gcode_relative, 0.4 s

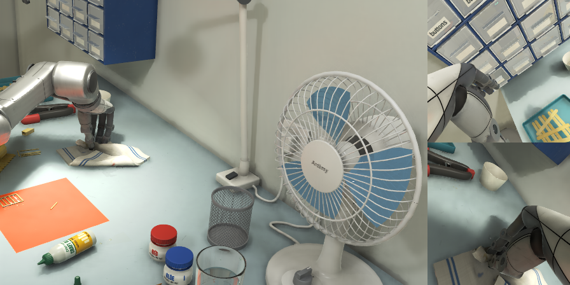R 690 -293 20, 2 2 -100, 79 61 2, 0, tips 16 38 135, 27 53 135, 9 55 136, -11 51 132. L 647 190 270, 0 0 -100, -100 0 0, 104, tips 9 10 133, 25 -112 135, 7 -113 135, -11 -113 131. Camera 175 -1361 618, 58 68 -44, 79 -61 9

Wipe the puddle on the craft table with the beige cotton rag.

T1 G91 G1 X0.5 Y32.2 Z0.0
T2 G91 G1 X0.0 Y-0.1 Z0.0
